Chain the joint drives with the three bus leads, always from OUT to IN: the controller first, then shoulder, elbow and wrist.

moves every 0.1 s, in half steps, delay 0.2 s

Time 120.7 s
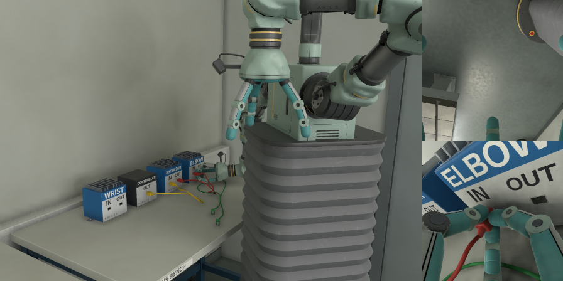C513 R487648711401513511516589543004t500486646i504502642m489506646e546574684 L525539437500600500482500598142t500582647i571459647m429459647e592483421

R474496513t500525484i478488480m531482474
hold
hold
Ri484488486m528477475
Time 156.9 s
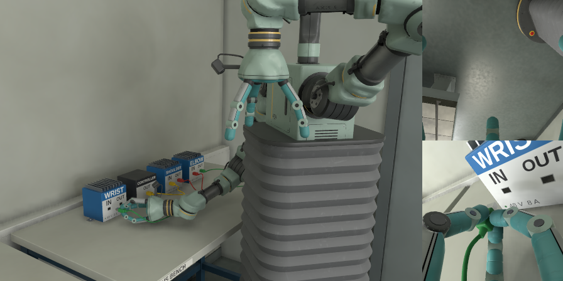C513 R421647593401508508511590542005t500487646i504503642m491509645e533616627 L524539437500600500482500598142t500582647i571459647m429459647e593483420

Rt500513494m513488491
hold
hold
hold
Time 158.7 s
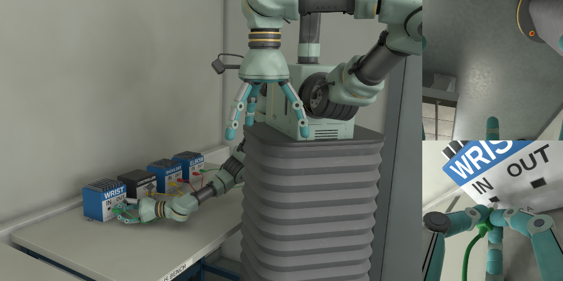C513 R416648596402509516514592536005t500486646i504503643m491509646e528616622 L524539437500600500482500598142t500582647i571459647m429459647e593483420

R492498508t500511495i494497497
R494498510
R494498508i495497497m510488493
hold
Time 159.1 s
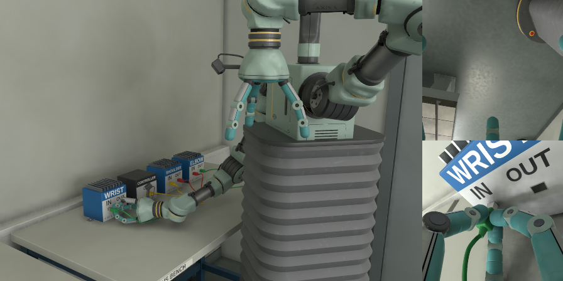C513 R414648597402508518514592535005t500486646i504503643m491509646e526615621 L524539437500600500482500598142t500582647i571459647m429459647e593483420

Rt500512494i493496496m512487492
Rt500514492i492495494m513486490
Rt500515492i490494493m515485489
hold
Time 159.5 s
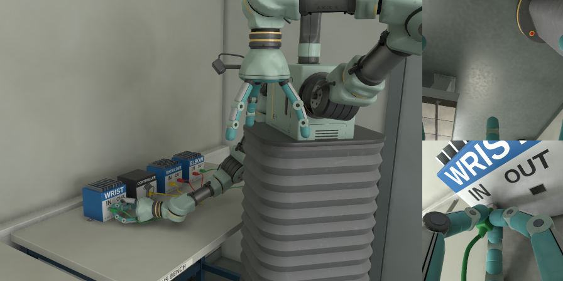C513 R413648598402508518514592535005t500486646i504502643m491509646e526615621 L524539437500600500482500598142t500582647i571459647m429459647e593483420

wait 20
Ri491495494
hold
hold
hold
hold
hold
hold
hold
hold
hold
hold
hold
hold
hold
Rt500515492m514484488
hold
Rt500516491i489495493m516483487
Rt500518490i488494492m517482486
R495496505m518482486
R493496506
R489496507
R488496509
R488496509
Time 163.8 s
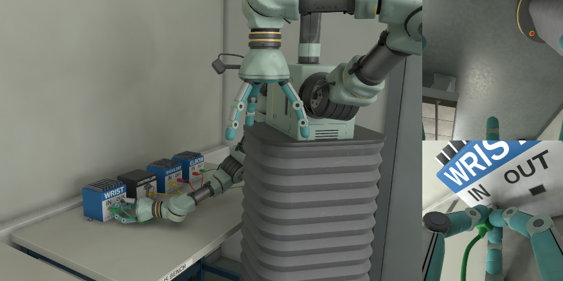C513 R413648598402508518514592536004t500487646i504502643m491509646e526615621 L524539437500600500482500598142t500582647i571459647m429459647e592483420

hold
R491496506
hold
hold
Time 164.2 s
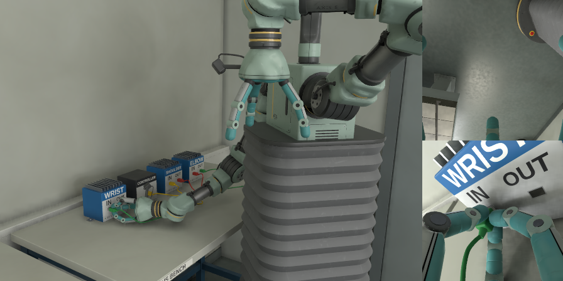C513 R413648598402508518514592536004t500487646i504502642m491509646e525615621 L524539437500600500482500598142t500582647i571459647m429459647e592483420

R495496503t500511494i492496495m512489492
R499496502t500502499i499499499m502498499
R499496502503500495500t500499500i501501500m499500500
R502496501505498488500t500498500i502501500m498501500
R511496493506494484500t500497500i504502501m497501500
R520494482506494484500t500497500m497501500
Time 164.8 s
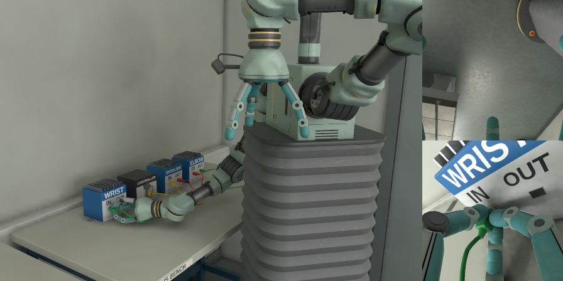C513 R412648598402509518515592536007t500485646i504503642m489510646e525615621 L524539437500600500482500598142t500582647i571459647m429459647e592483420

R526494473
R525494469i501501500
R516496475t500501500e502504491
Rt500501500
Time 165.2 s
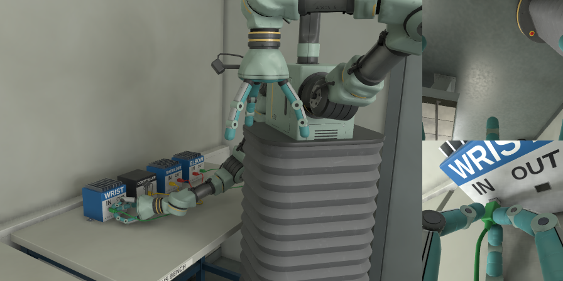C513 R415648596403517516522589540014t500482646i508505643m487512646e528615623 L524539437500600500482500598142t500582647i571459647m429459647e593483420

R503498497i499499499
Ri498499498m499500499
hold
Rt500503501i505502503m501496501
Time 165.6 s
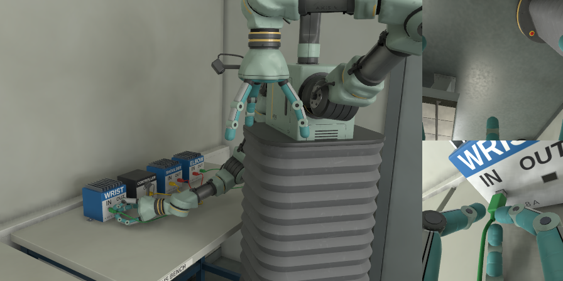C513 R416648593403517516522589540015t500483646i510506644m487512646e529616622 L524539437500600500482500598142t500582647i571459647m429459647e593483421

R504498499t500504500i506503503m500496501
Rt500505500m501496501
Rt500505500m503497500
Rt500504500m504497500
R499498504m504497500
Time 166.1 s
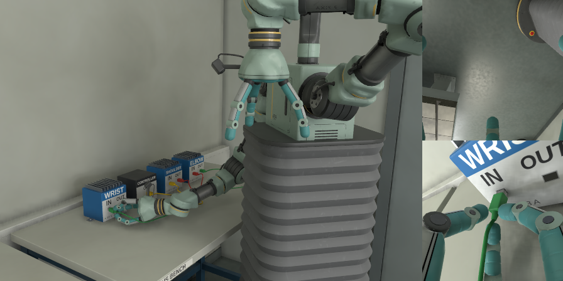C513 R416648593403517515522589540015t500487646i514508646m487508646e529616622 L524539437500600500482500598142t500582647i571459647m429459647e593483421

R492498510t500503499i496498499m504498498
R487496514t500510494i486492493m512493492
R484496517t500516491i479488488m520489486
R482494517t500517490i478487486m522488485
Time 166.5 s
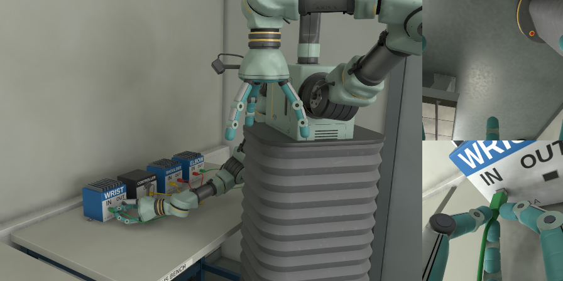C513 R416648593403517515522589540009t500491646i515509646m490505646e529616622 L524539437500600500482500598142t500582647i571459647m429459647e593483421

R476494519t500518489i476486484m524487483
R470494520t500520487i474485481m526485480
R469496523
R469496523
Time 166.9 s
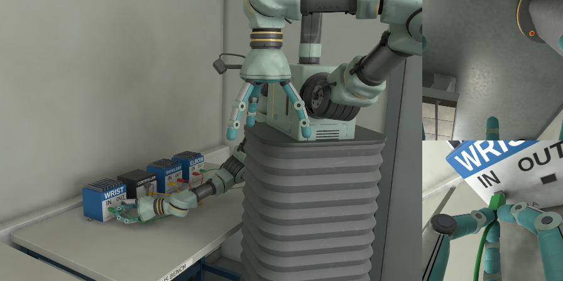C513 R416648594403517515522589540005t500493645i512507645m491505645e528615622 L525539437500600500482500598142t500582647i571459647m429459647e592483421

Rt500519488
hold
hold
R485496512
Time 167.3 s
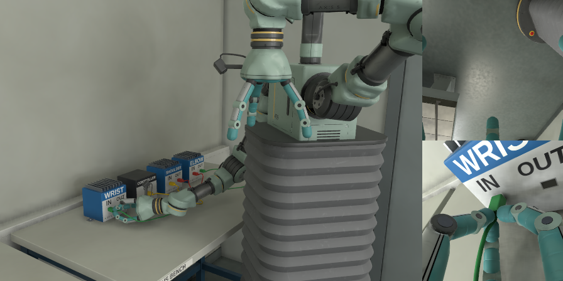C513 R414648595403517515522589540005t500494645i512508645m490504645e527615622 L525539437500600500482500598142t500582647i571459647m429459647e592483421

R491496506
R499498502
R506498498
R506498498
hold
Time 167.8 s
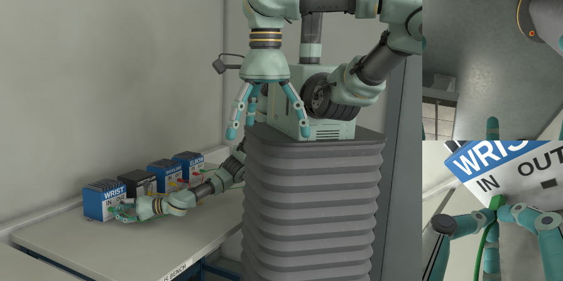C513 R414648594403517516522589540004t500494645i512508645m491504645e527615622 L524539437500600500482500598142t500582647i571459647m429459647e592483421

hold
R505496497
R507496496
hold
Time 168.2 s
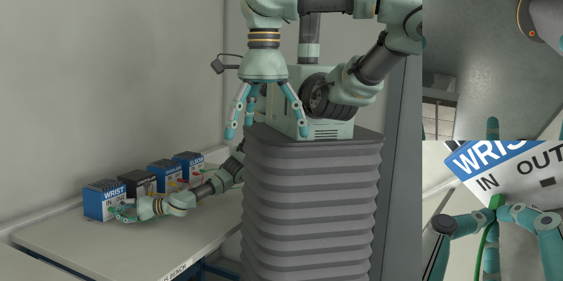C513 R415648594403517516522589540004t500494645i511507645m491504645e528616622 L524539437500600500482500598142t500582647i571459647m429459647e592483421

R507498494
hold
Rt500516490i479488486m522489484
Rt500512493i484490490m517491488
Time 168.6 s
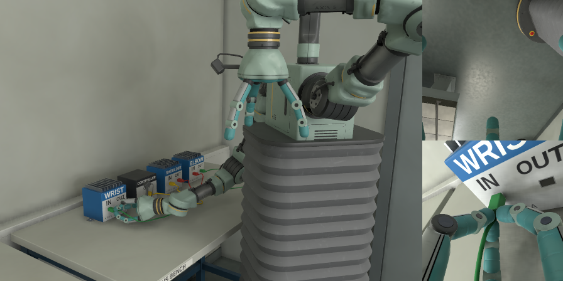C513 R415648594403517516522589540003t500494645i511507645m491504645e528616622 L524539437500600500482500598142t500582647i571459647m429459647e593483421

Rt500510495i487492493m515493491
R503496497t500504497i491494495m510496494
R501496498t500494500i499499499m500502499
Rt500488501i505503501m493506501
R504496499t500488501i506504501m491507501
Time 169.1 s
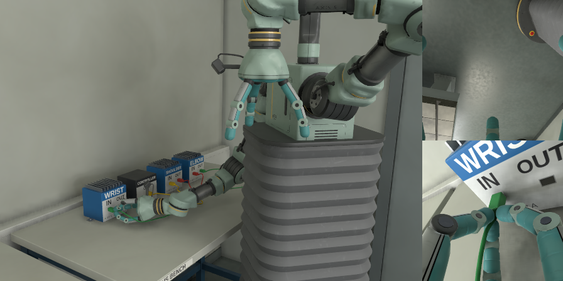C513 R415648594403517516522589540004t500493645i511507645m491504645e528616622 L524539437500600500482500598142t500582647i571459647m429459647e593483421

R520494505i506504502m491506502
R542492510t500497500i503501501m493504501
R566490516
R583486518
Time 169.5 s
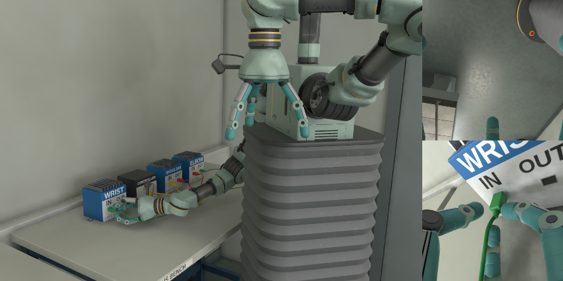C513 R417648594403517515522589540024t500480646i517510646m483511647e529616622 L524539437500600500482500598142t500582647i571459647m429459647e593483420

R595476523m499500500
R598460520m500499500
R585430517
R567402512m501499500e547490546
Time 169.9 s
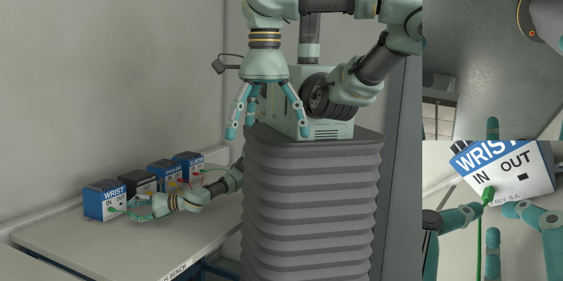C513 R430645597403517515522589540027t500480646i518510647m480512647e540617629 L524539437500600500482500598142t500582647i571459647m429459647e593483421

R549380506m501499500
R538374505m502499500
R536382503m502499500
R534392504
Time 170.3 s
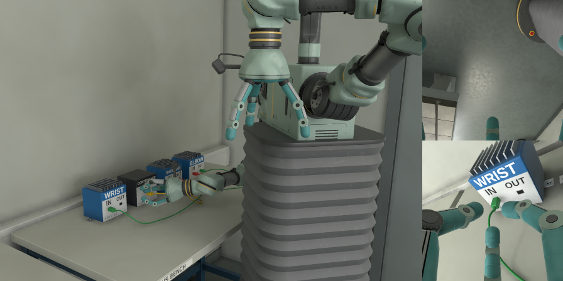C513 R442629598403517515522589540026t500480646i518510647m481511647e550616637 L524539437500600500482500598142t500582647i571459647m429459647e592483421

R532414504
R528434503
R517460502
R509480502
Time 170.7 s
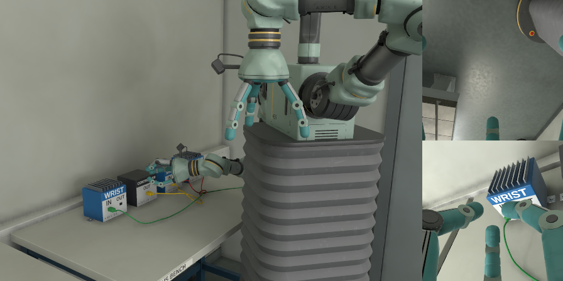C513 R447612598403517515522589540024t500480646i518510647m483510647e551615640 L524539437500600500482500598142t500582647i571459647m429459647e592483420

hold
hold
hold
hold
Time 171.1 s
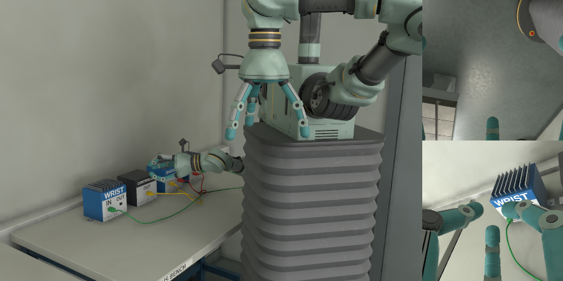C513 R449608598403517515522589540024t500480646i518510647m483510647e552615640 L524539437500600500482500598142t500582647i571459647m429459647e592483420

hold
hold
hold
hold
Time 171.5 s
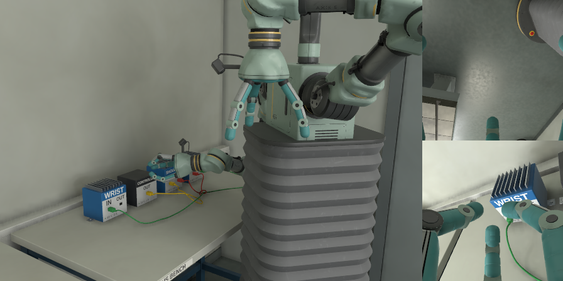C513 R449608599403517515522589540024t500480646i518510647m483510647e552615640 L524539437500600500482500598142t500582647i571459647m429459647e592483420

hold
hold
hold
hold
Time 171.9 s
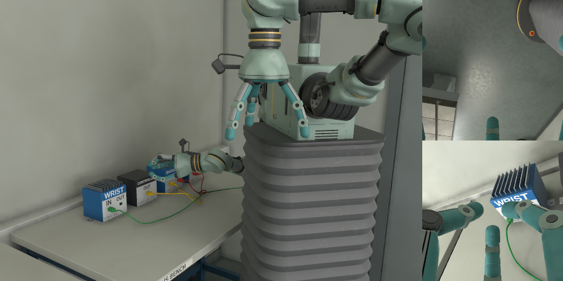C513 R449608599403517515522589540024t500480646i518510647m483510647e552615640 L524539437500600500482500598142t500582647i571459647m429459647e592483420

done
